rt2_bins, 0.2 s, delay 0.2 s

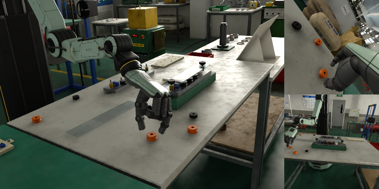R 794 -83 44, 12 -32 -94, 98 16 7, 28, tips 19 24 149, 20 89 150, 8 52 90, -13 48 79. Base. Camera 1269 -639 435, -63 69 -37, 76 65 -6

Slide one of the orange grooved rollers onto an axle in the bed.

0 127 128 121 128 128 128 193 128 128 128 128 128 128 128 128 128 128 128 128 128 128 128
